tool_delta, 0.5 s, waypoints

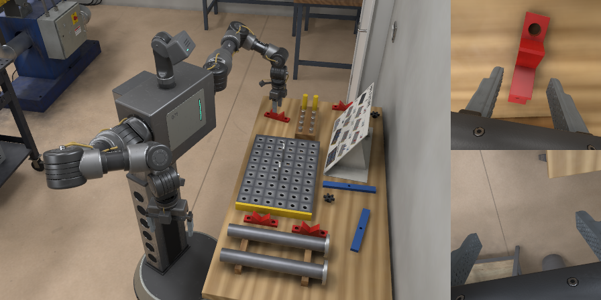R -202 1067 904, 0 100 0, 99 0 -16, 110. L 226 1318 1926, 0 100 0, 49 0 87, 51. Base. Camera 2238, -2 64 77, 100 3 0

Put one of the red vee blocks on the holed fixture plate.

R500500500 L498501556 B500500500
